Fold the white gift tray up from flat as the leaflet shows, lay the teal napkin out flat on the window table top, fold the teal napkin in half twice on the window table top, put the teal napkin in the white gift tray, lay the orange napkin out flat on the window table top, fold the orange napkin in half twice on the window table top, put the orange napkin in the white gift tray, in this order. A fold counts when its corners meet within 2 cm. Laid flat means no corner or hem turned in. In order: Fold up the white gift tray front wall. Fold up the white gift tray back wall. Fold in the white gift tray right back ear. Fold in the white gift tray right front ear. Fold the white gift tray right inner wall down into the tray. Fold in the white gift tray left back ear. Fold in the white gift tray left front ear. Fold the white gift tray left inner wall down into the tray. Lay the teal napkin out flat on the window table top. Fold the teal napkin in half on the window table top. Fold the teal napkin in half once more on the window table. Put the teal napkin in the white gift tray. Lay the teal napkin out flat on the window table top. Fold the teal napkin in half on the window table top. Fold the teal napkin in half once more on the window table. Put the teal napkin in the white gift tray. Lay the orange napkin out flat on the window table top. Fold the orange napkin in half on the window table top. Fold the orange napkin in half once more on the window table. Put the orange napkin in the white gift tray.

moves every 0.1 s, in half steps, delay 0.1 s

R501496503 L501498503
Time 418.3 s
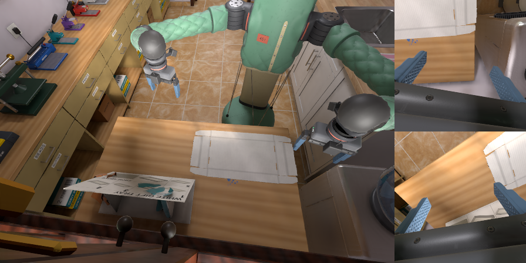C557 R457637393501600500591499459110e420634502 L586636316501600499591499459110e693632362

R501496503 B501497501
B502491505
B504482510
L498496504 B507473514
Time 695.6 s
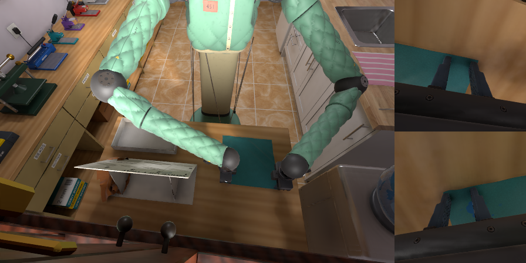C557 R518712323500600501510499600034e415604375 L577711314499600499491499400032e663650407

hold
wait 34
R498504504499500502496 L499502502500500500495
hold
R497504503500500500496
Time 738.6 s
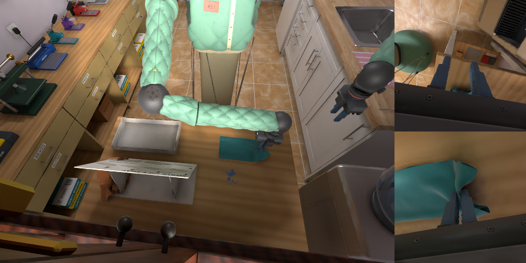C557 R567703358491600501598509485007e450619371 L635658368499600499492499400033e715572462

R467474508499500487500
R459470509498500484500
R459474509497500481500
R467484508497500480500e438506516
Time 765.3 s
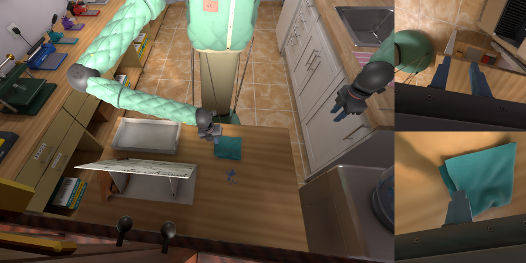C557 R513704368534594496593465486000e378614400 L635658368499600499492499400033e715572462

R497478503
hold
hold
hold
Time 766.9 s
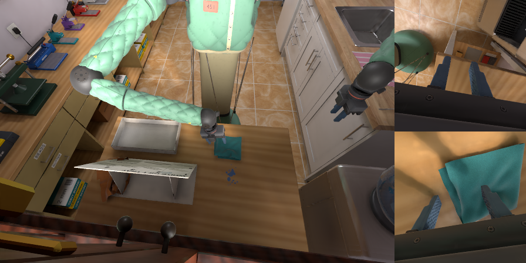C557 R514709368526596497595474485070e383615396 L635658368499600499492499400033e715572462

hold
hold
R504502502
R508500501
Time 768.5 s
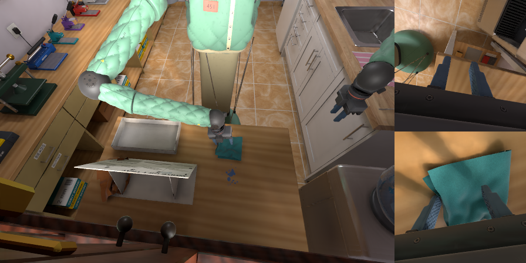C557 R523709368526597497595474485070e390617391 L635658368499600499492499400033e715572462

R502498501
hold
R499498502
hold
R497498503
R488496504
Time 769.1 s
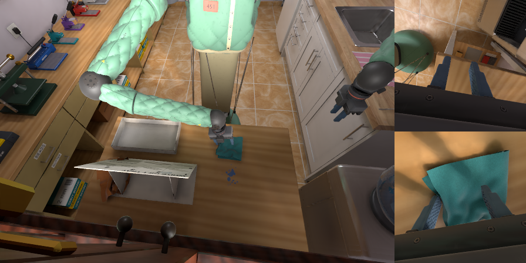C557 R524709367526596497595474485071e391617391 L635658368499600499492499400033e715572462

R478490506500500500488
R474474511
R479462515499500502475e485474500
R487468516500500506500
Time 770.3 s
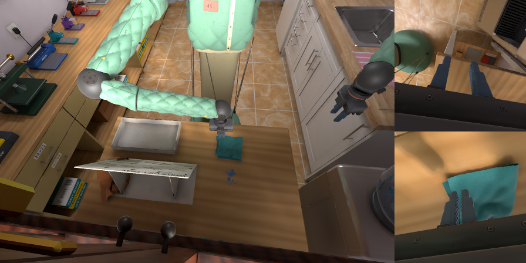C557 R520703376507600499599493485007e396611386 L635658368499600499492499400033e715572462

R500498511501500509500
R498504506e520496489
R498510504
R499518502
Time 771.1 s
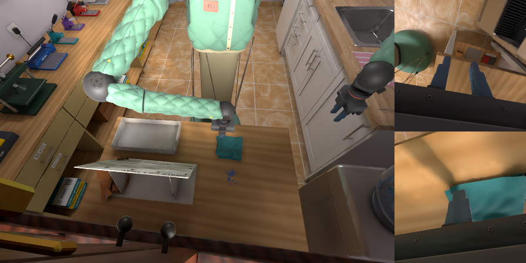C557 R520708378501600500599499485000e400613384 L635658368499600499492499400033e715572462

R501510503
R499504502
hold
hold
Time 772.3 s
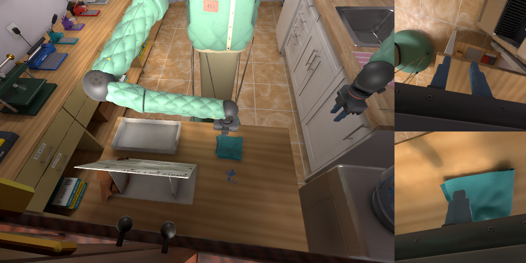C557 R524701375501600505599500485000e402610382 L635658368499600499492499400033e715572462

R516464487509500499500
R517464490509500499500e520484487
R514472493507500499500
R507480492505500498500
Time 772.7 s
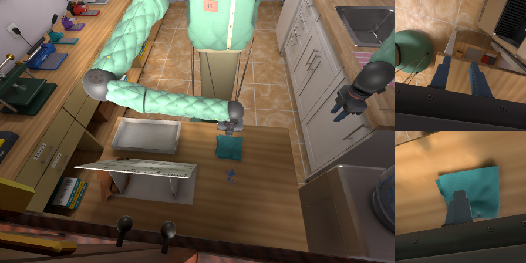C557 R527694372502599512599500485000e405607380 L635658368499600499492499400033e715572462

R503488497
hold
hold
hold
R493504506497500497514
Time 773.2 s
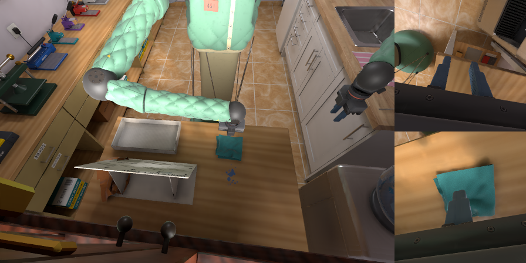C557 R528692371502599514599500485000e406606379 L635658368499600499492499400033e715572462

R487510510494500493528
R482514512492502488500
R480518513489502485540
R479520515489500485520
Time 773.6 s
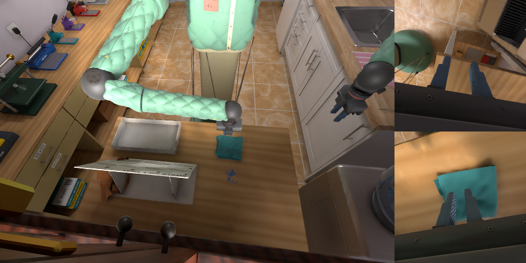C557 R526694373507599511599494485028e401607382 L635658368499600499492499400033e715572462

R479520515489500485519
R481518516490502483500
R481522516490502483510
R483528515490502487500e469524528
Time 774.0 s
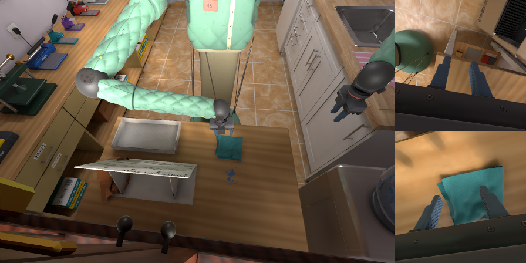C557 R522699375519598503597482485065e391612389 L635658368499600499492499400033e715571462

R487536512493500491500
R493536508496500494500
R496532505
R498516504
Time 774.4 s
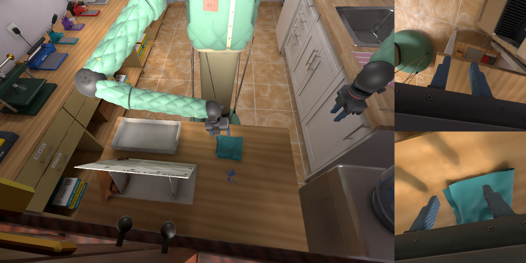C557 R520706378526597497595474486076e385618395 L635658368499600499492499400033e715572462

hold
hold
R501500503
R504500500
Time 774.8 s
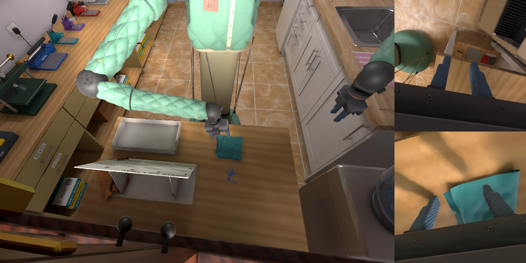C557 R520709378526597497595474485076e385619396 L635658368499600499492499400033e715572462

R509500499
R513500499
R516498498e519502486
R515498500
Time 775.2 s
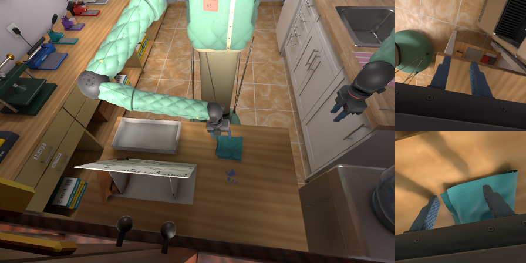C557 R521709377525597497596475485076e387620395 L635658368499600499492499400033e715572462

R515500500
R514498502
R514498502
R513496501
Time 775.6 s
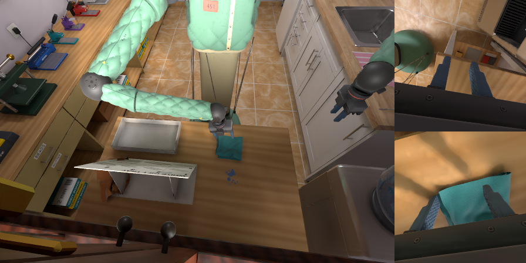C557 R525709377525597497596475485076e390620393 L635658368499600499492499400033e715572462

R511496500
hold
hold
R499498502
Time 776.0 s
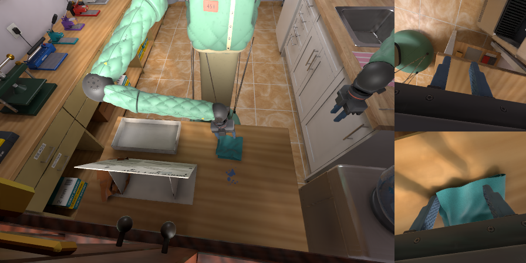C557 R527709376526597497595474485076e392621392 L635658368499600499492499400033e715572462

hold
hold
R483484504
R471468503
R472448500498494499500e479460498
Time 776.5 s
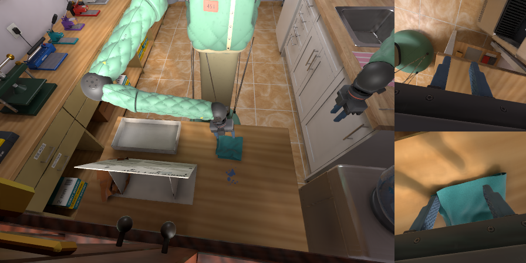C557 R525707377526597497595474485076e391620392 L635658368499600499492499400033e715572462

R483438495497488501500
R490452492499478502500
R494472489498470504500
R495480485497464503500
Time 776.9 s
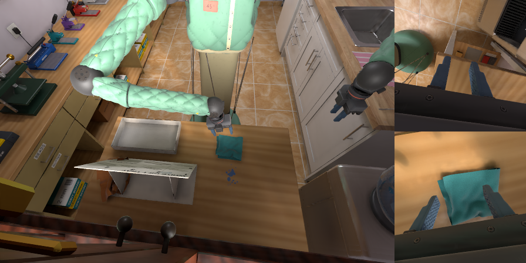C557 R521697375526597499597474497076e387611392 L635658368499600499492499400033e715572462

R494484487497464503500e515466480
R492484488496464505500
R491484490496464505500
R492482488497462503500
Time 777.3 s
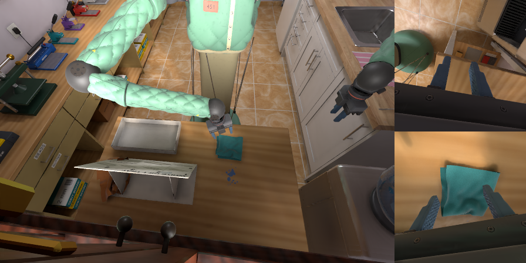C557 R520694372522597503594478524076e388604388 L635658368499600499492499400033e715572462

R494482489497464503500
R492482488497464503500
R492484488497464503504e517472485
R493482486497466503500
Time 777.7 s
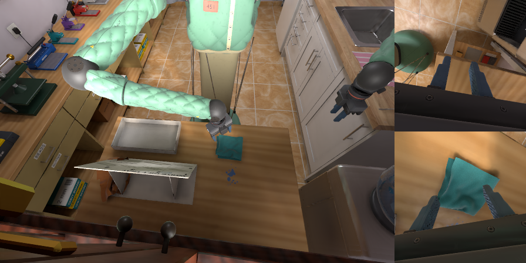C557 R519690369519598506585480549076e390599386 L635658368499600499492499400033e715572462

R494482489497470503500
R494488493497476503500
R496488494497482503500
R497492497499490502500
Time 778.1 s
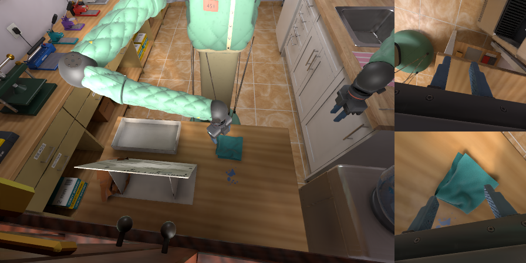C557 R518688366515599507573484566080e391593384 L635658368499600499492499400033e715572462

hold
R498498504500500500503
hold
hold
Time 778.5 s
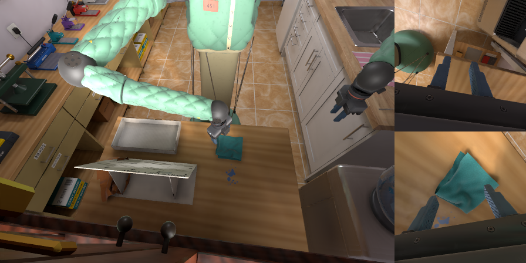C557 R517687366515599508571484568080e392592384 L635658368499600499492499400033e715572462

hold
R499498502500500500503
R499498502500500500503
R499498502498500499503
R498498504498500499494
hold
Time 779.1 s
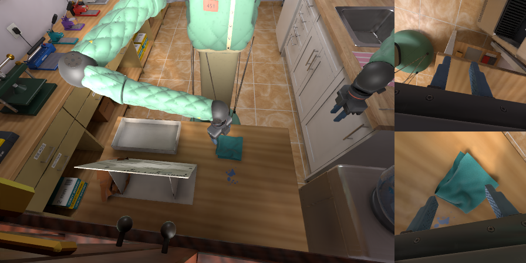C557 R518687366515599507571484568083e392592384 L635658368499600499492499400033e715571462

hold
R497496501500500500504
hold
hold
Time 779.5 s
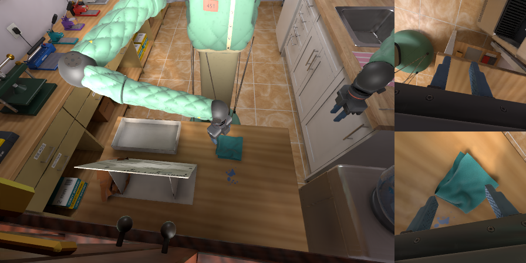C557 R517687366515599507571484568077e392592384 L635658368499600499492499400033e715571462

hold
hold
R503502499503492499500
R506508491503484499500
R510512487504478500504
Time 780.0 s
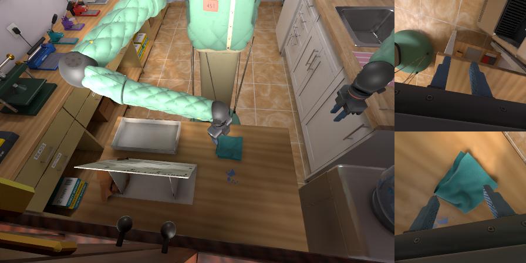C557 R518688365515598509568483571077e392593383 L635658368499600499492499400033e715571462

R513514484504472500500
R514516482504468500500e541508480
R514516482504468500500
R514514482504468500500
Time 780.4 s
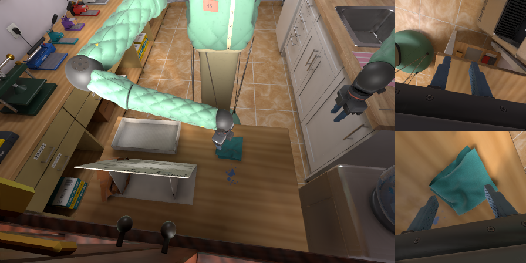C557 R521692361512598515552481583081e398594381 L635658368499600499492499400033e715572462

R511516483504470500500
R512518481504468500500
R512518481504468500500
R513518484504468500500
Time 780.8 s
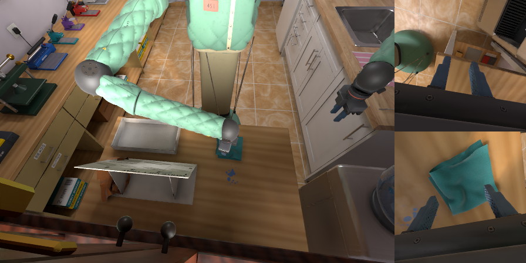C557 R524696357508597522531477592081e405597378 L635658368500600499492499400033e715571462

R513520484504470500500e548514483
R512530487504476502500
R507542492502486501500
R504546500500494500500
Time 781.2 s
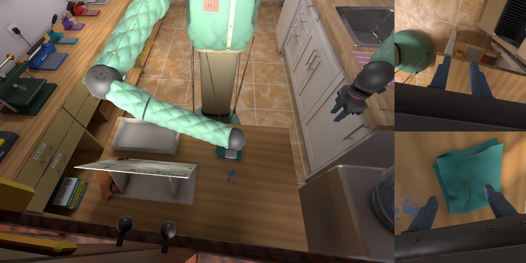C557 R527702353503596526512474596081e413599375 L635658368499600499492499400033e715572462

R500536500
R499520502
hold
hold
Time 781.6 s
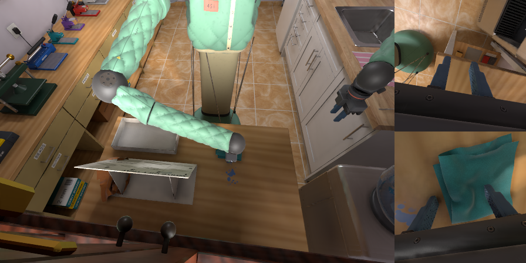C557 R527709353503597526511474596080e416604375 L635658368500600499492499400033e715572462

hold
R500500506
R502500512
R503498519
R505498526e512504496
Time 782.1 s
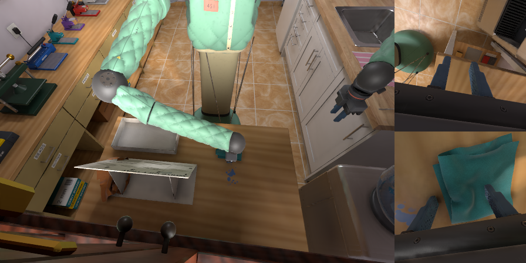C557 R527709353502597525512475596081e416604375 L635658368499600499492499400033e715572462

R505498526
R505498526
R504498523
R502498522
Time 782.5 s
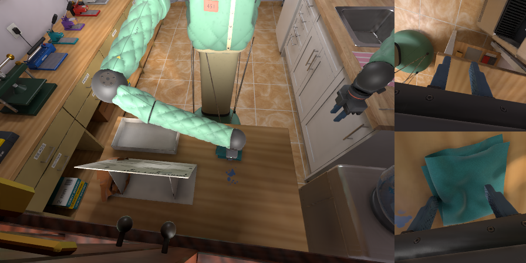C557 R528709357502597525511474596081e416604375 L635658368499600499492499400033e715572462

R500498522
R500498522
R500500522
R502500522
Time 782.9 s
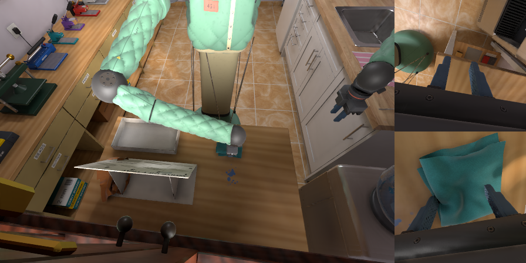C557 R529709362503597526511474596081e415604375 L635658368499600499492499400033e715572462

R503500520
R501498520
R500498517
R499498513
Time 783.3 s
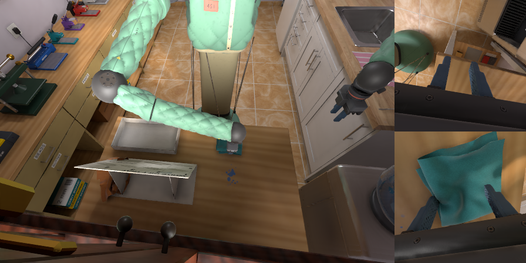C557 R530709365502597526511474596081e415605375 L635658368499600499492499400033e715572462

R499498508
hold
hold
hold
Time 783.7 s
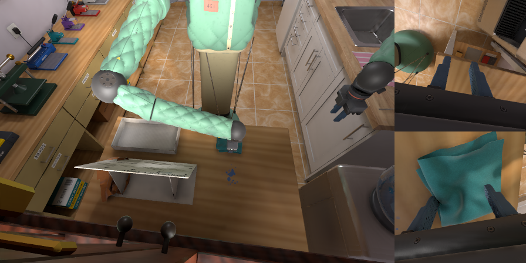C557 R530709367503597526511474596081e415605375 L635658368499600499492499400033e715572462

R500498506
R499498513e510502497
R499500519
R499500523
R500500526
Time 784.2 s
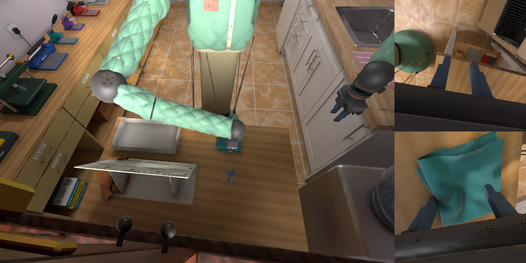C557 R530709369503597526511474596081e415605375 L635658368499600499492499400033e715571462

R501500524
R500498526
R498498525
R498498525
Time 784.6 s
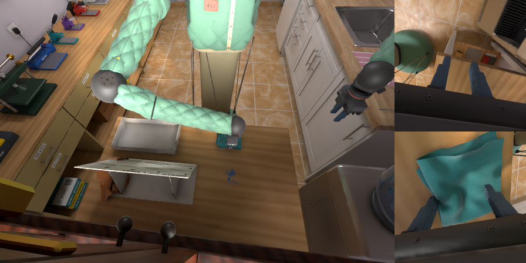C557 R530709373503597526511474596081e414605376 L635658368499600499492499400033e715572462

R499500523e508504497
R501500524
R501498524
R501500524
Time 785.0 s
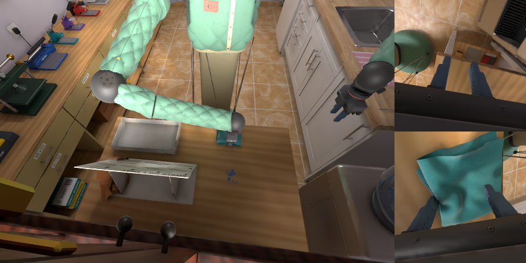C557 R531709378503597526511474596081e414605375 L635658368499600499492499400033e715572462

R501500524
R501500524
R500500522
R500500517
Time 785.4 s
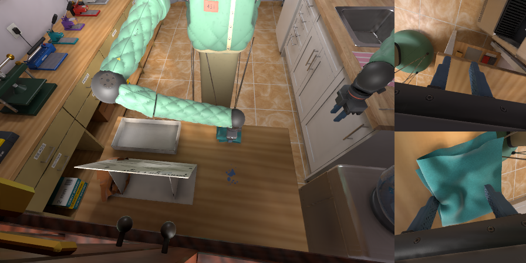C557 R531709383503597526511474596081e414606376 L635658368499600499492499400033e715572462

R498500514
hold
R500500506
hold
